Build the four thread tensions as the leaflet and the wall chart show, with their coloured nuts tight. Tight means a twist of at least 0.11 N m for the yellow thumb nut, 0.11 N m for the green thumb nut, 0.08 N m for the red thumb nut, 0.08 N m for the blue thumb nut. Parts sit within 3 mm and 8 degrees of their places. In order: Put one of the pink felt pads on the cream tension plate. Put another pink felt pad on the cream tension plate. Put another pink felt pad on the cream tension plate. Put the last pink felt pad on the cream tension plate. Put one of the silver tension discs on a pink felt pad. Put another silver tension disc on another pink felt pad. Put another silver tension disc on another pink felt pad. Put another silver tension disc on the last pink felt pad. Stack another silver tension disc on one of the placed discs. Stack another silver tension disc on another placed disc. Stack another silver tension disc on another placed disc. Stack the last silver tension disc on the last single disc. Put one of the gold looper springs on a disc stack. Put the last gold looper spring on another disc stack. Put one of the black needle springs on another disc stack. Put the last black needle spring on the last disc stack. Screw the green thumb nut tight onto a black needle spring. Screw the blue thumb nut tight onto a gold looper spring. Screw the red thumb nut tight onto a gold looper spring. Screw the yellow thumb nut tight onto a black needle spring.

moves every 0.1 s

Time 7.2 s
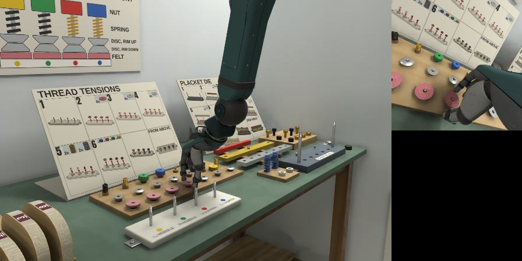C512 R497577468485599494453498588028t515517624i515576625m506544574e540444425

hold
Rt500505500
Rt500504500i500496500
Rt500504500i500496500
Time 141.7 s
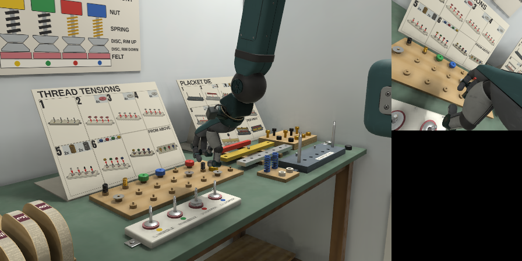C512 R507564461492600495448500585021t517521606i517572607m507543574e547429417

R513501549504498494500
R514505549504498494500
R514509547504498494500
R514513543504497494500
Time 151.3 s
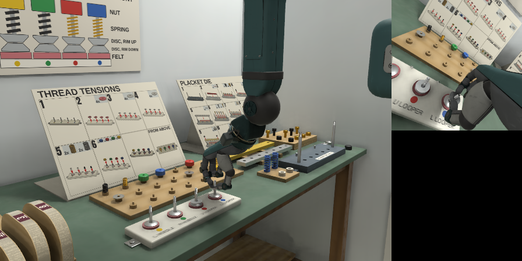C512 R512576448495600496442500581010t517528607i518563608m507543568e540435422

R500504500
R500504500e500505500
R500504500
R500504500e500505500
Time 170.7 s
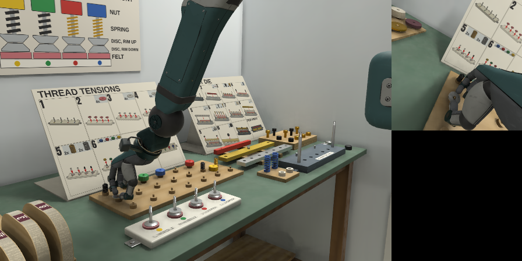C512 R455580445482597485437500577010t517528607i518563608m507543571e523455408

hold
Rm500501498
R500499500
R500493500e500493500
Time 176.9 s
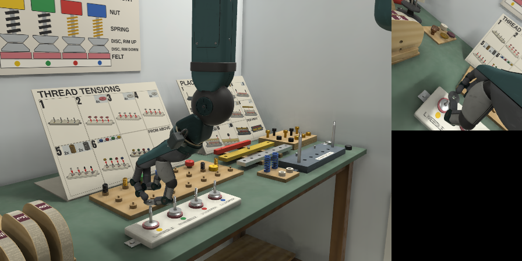C512 R479569412491599489421500561010t518528607i518563608m507544567e518430399

hold
R500500500500500500500
hold
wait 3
Rt499501498
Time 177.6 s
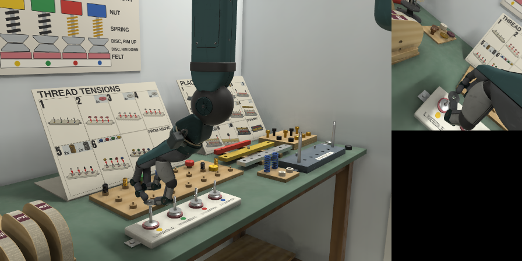C512 R479570412491599488421500561010t518528607i518563608m507544567e518431399

hold
R500501500
R500502500
R500502500e500503500
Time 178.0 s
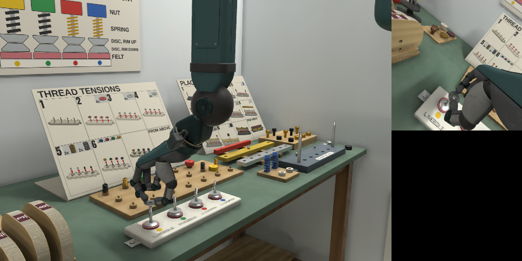C512 R478570412491599488421500561011t518528606i518563608m507544567e518431399

R500503500
R500503500e500503500
R500503500e500503500
R500504500e500504500
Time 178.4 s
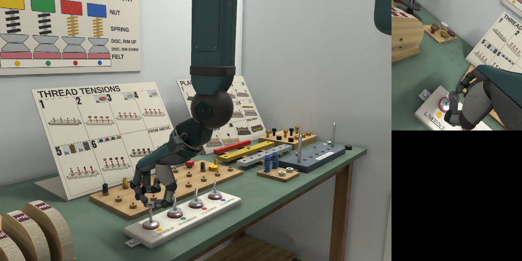C512 R478571412491599488421500561011t518528606i518563608m507544567e518432399

R500504500e500504500
R500504500e500505500
R500505500e500505500
R500505500e500505500
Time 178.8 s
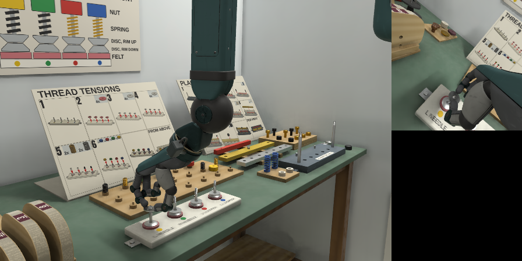C512 R478573412491599488421500561011t518528606i518563608m507544567e518434399

R501505500e500505500
R501505500e500505500
R500505500e500505500
R500504500e500505500
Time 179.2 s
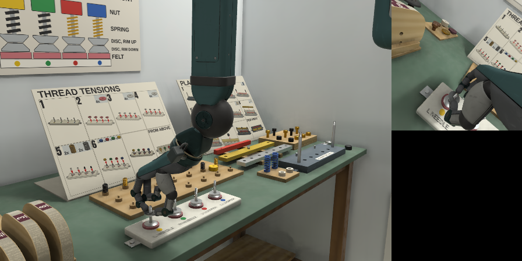C512 R478576412491599488421500561011t518528606i518563608m507544567e518437399

R500504500e500505500
R500504500e500505500
R500504500e500505500
R500504500e500504500
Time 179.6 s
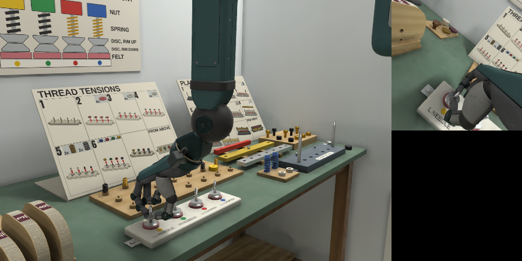C512 R478577412491599488421500561011t518528606i518563608m507544567e518438399

R500503500
R500503500e500503500
hold
R500502500e500502500
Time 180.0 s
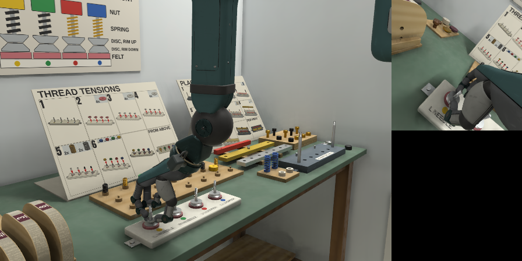C512 R478579412491599488421500561011t518528606i518563608m507544567e518440399

hold
hold
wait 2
Rt500501500i500498499
Rt500501500i500499500
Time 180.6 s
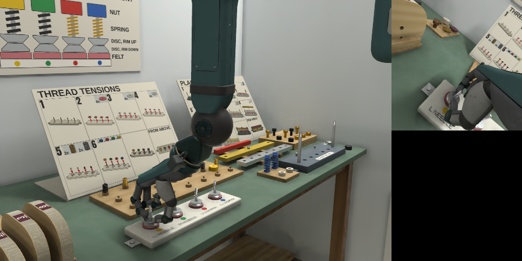C512 R478579412491599488421500561011t518528606i518563608m507544567e518440399

Rt500498500i500502500
R500499500t500495500i500504500
R501490501t499492501i499509500m500500501
R500480501t499496500m500499504
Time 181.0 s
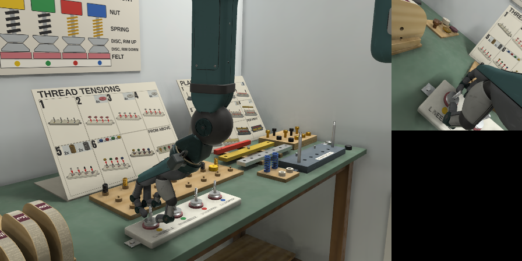C512 R478577412491599488421500561018t517523607i518568608m507544567e518438399

R500474500m500499505
R500474499i500501499m500500505
R499483499
R499494500
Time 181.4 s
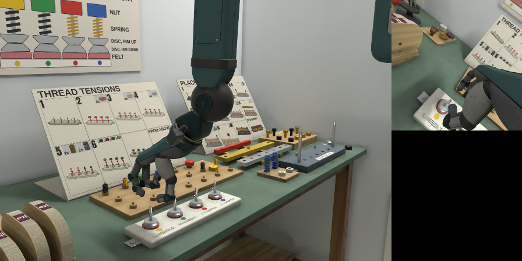C512 R478568412491599488421500561021t517522607i517572607m507544573e520429397

hold
hold
Ri500500501
Rt501498504i499504506
Rt501490513i498514515
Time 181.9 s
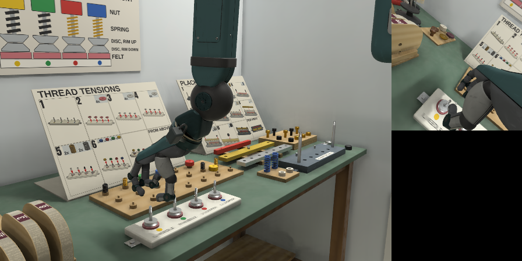C512 R478568412491599488421500561022t517521608i517573610m507544574e520429397

Rt502477516i498525515
Rt498471511i500527508
Rt499478504
Rt498489500i501507499
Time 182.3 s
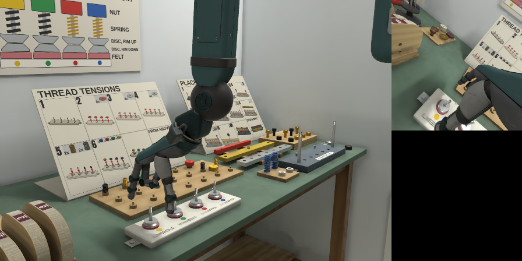C512 R478568412491599488421500561067t517492624i515604624m507544574e520429397

Rt499496499
hold
hold
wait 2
R496497508t500504501i500496501
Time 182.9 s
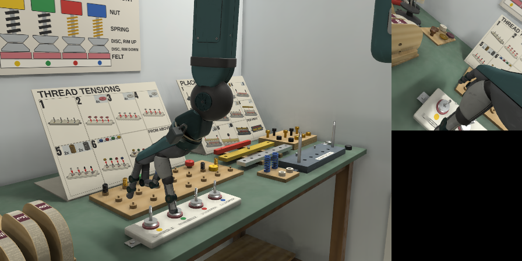C512 R478568412491599488421500561072t516488623i516606624m507544574e520429397

R491495518501501499500t500516501i500482502
R487492529502501499500
R483490538502501498500t500512500i500487500
R482490542503501498500t499511500i499489500
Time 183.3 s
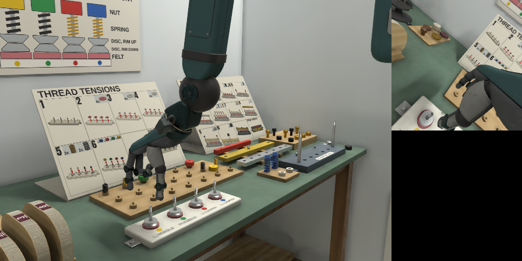C512 R473564423493599491422500562047t516504624i516588626m507544574e522428401

R483492543503501498500t499514500i499489500
R482495544503501498500t500513500i500488500
R481498545503500499500t500510500i500488500
R480501546504500499500t500509500i500494500
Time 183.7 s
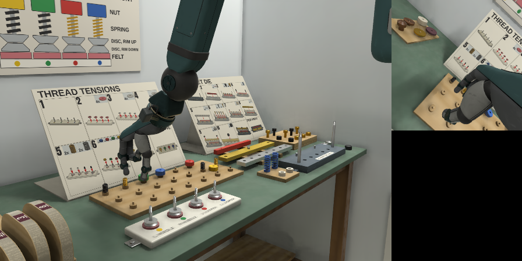C512 R465562442496600495422500563025t515519625i515573626m507544574e525432407

R480504545504499499500t500508500i500494500
R482506544504499499500t501501499i501495499
R484508540503499499500t500503500i500497500
R488511528t500503499i500496499
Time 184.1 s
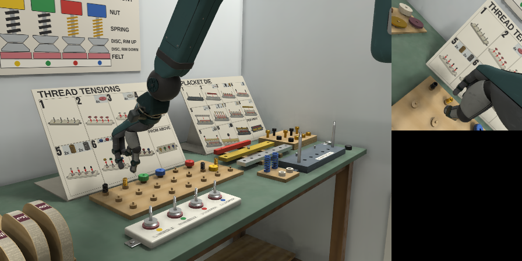C512 R457565461499600500422499562016t515524624i516567625m507544574e526443413

R493513515502500500500t500502500i499500500
R498509507i500501500
hold
R500501500
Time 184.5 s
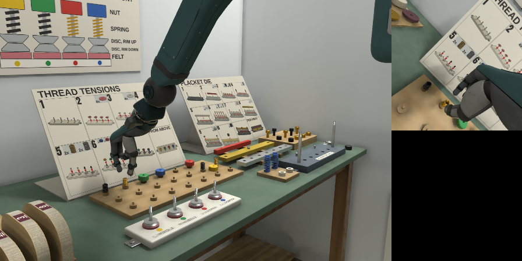C512 R455569465499600501421498562014t515526624i515567625m507544574e526450414

R500500500
R500501500
R500506500500500500500
R500511499
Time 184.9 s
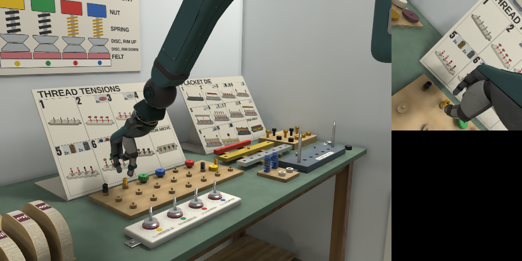C512 R455570465499600501421498562014t515526624i515567625m507544574e526451414

R500512499
R501512499
R500509500
R500507500
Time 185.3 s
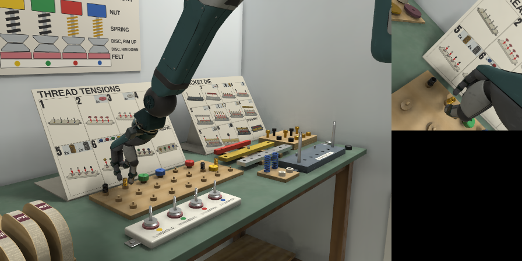C512 R455574465499600501421498562014t515526624i515567625m507544574e526456414

R500503500
hold
hold
Rt500504500i500496500
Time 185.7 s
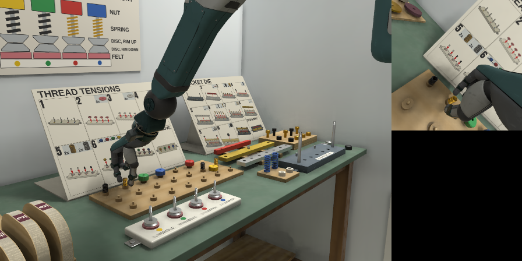C512 R455575465498600501421498562014t515526624i515567625m507544574e526456414

hold
Rt500504500i500495500
Rt500503500i500495500
Rt500503500i500495500
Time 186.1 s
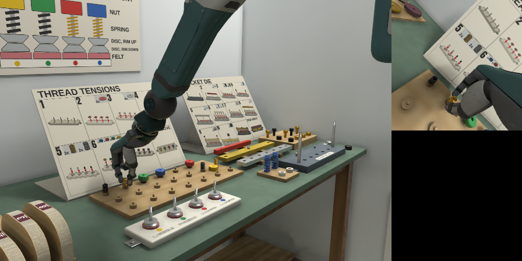C512 R455575465498600501421498562006t515531624i515561625m507544574e526456414

Rt500503500i501495500
Rt500503500i501495500
Rt500504500i501495500
Rt500501500i500498499
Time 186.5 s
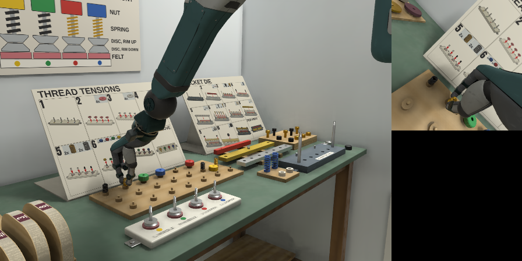C512 R455575465498600501421498562003t515533624i516557626m507544574e526456414

Rt500504499i500496498m500500498
Rm500500497
Rt500506499i501494499m500500497
Rm500500497
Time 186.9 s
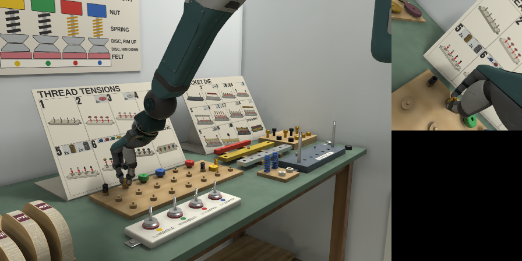C512 R455575465498600501421498562002t515534625i516557626m507544571e526456414

R500499500m500500497
R500496500t500506498i501494498m500500497
R501490500
R503484499m500500498
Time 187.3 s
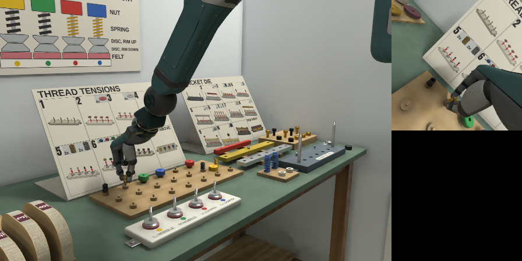C512 R455572465498600501421498562001t515534624i516556626m507544567e526454414

R512482494
R523482486
R532485480
R538488476499501499500
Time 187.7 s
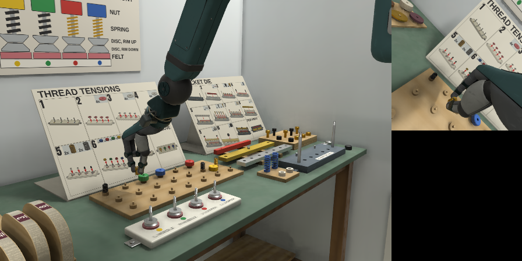C512 R466565458498600502422498562001t515534624i516556626m507544566e527440414

R540492474499501499500
R539495474
R540497474500501500500
R544499473
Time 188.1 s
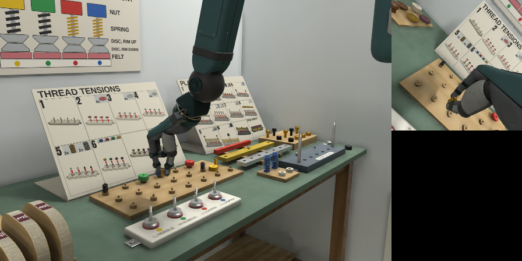C512 R483563447498600502423497563001t515534624i516556626m507544566e530429413

R543500474500501499500
R538502476499501499500
R530503480
R522503485500501500500
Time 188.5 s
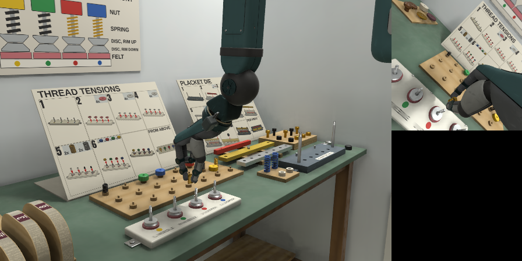C512 R498564437499600502424498564001t515534624i516556626m507544566e532424413

R514502491
Rt502506498
hold
R500500500
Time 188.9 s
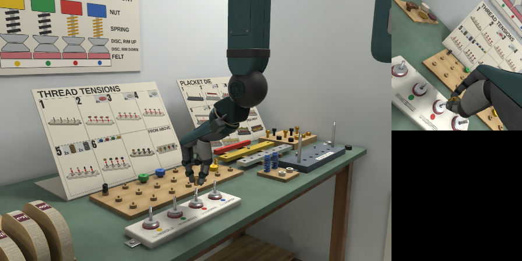C512 R501564435498600502424498565001t516534624i516556626m507544566e532424413

hold
hold
hold
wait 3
R500501499
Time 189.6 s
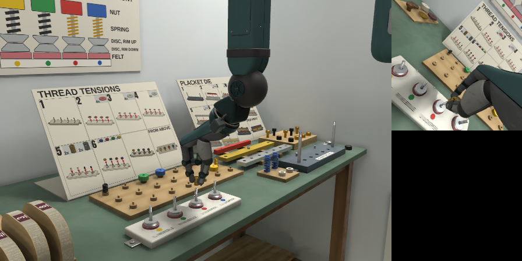C512 R501564435498600502424498565001t516534624i516556626m507544566e532424413

hold
hold
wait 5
R500501500e501501499
hold
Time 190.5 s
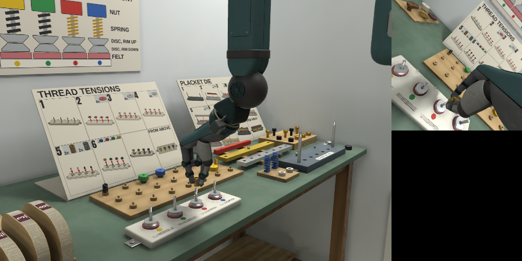C512 R501565435498600502424498565001t516534624i516556626m507544566e532425413

R500501500
R499502500t500506499
R500504500
R500503500e500503500
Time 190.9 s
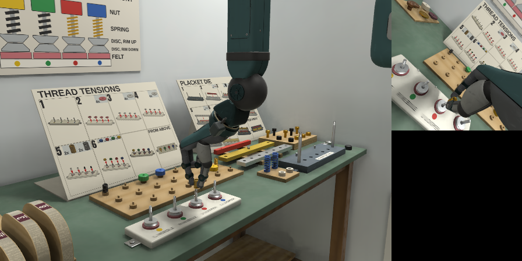C512 R501566435498600502424498565001t516534624i516556626m507544566e532426413

R500503500e501504500
R500504500e501504500
R500504500e500503499
R500505500e500505500
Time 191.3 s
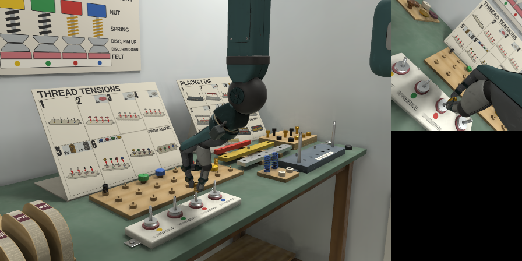C512 R501567435498600502424498565001t516534625i516556626m507544566e532428413

R500505500e500505500
R500505500e500505500
R500505500e500505500
R500505500e500505500
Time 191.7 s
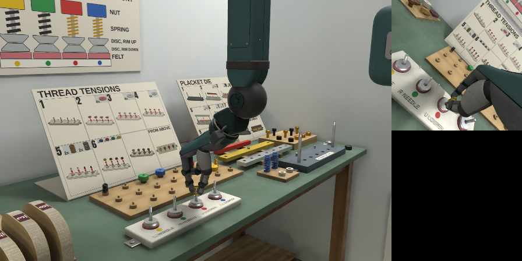C512 R501570435498600502424498565001t516534625i516556626m507544566e532430413

R500504500
R500504500e500504500
R500504500e500503499
R500504500
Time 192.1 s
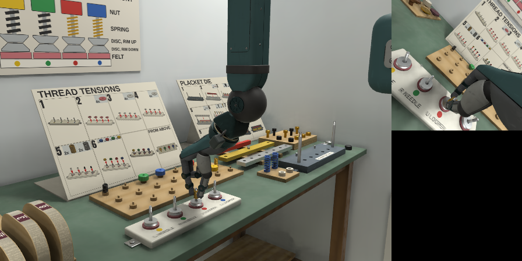C512 R501572435498600502424498565001t516534625i516556626m507544566e532432413

R500503500
R500503500e500503500
R500503500
R500502500
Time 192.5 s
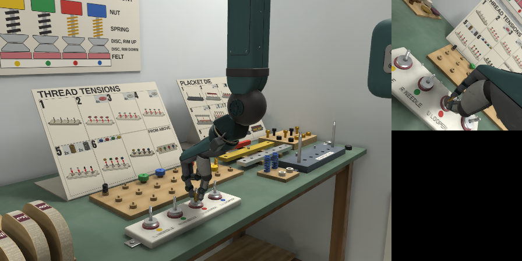C512 R500573435498600502424498565001t516534625i516556626m507544566e532433413

hold
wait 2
Rt500504499i500497499
Rt500501500i500499500
Rt500498500i500502500
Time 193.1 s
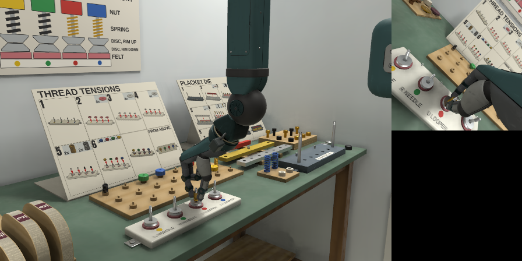C512 R500573435498600502424498565002t516534625i516557626m507544566e532433413

Rt500496500i500503500
Rt500492500i499509500m500500501
Rt500492500i499510500m500500502
Rt500496500i500507500m500501504
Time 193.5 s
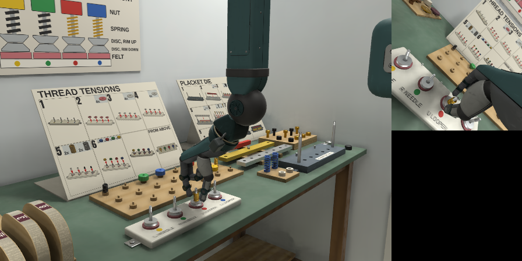C512 R500573435498600502424498565015t515525625i515566626m507544568e532433413

hold
Rt500501500m499500502
Rm499500502
hold
Rm500500502
R501496500
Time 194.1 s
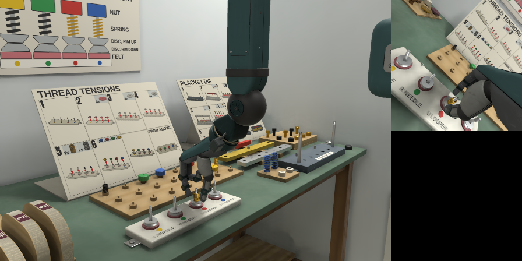C512 R500573435498600502424498565015t516526625i516568626m506545572e532433413

R500486501
R501478507500501500500m500499501
R503477520500504500500
R505482533499507500500m500499501
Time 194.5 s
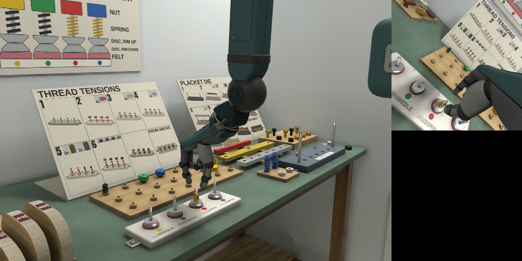C512 R501565439498600502425497567015t516526625i516568626m506544573e536426413

R509490542499509500500m500500501
R511496547500509500500
R512500550500509500500
R512501553500509500500
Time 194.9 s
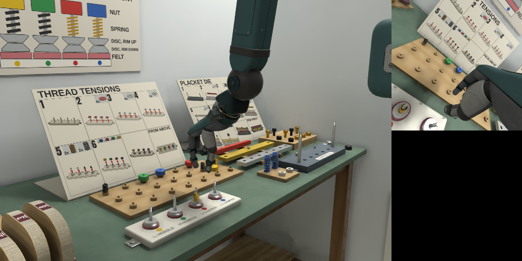C512 R505563458499600501435498576015t516526625i516568626m506544574e543426419

R512501553501508500500
R513501553501508500500
R513501553500508500500
R514502552500508500500
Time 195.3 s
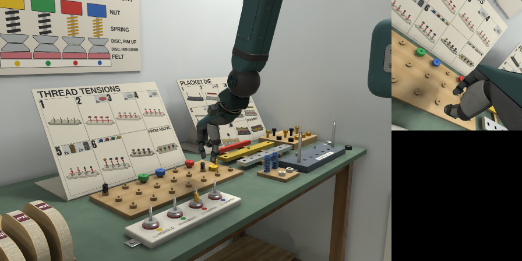C512 R509563478499600501444498583015t515526625i516568626m506544574e549431427

R514503550501507500500
R513503547501506500500
R511504545501506500500
R510506540501505500500
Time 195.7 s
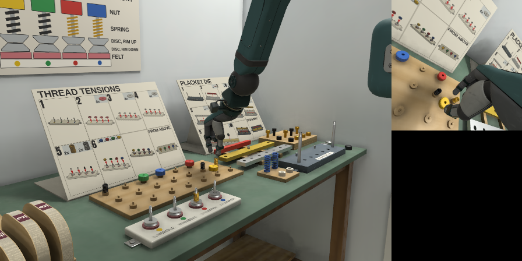C512 R515565501499600501454498589015t515526625i516568626m506544574e555439434

R507510530501503500500
R504510517501502500500
R502506507
hold
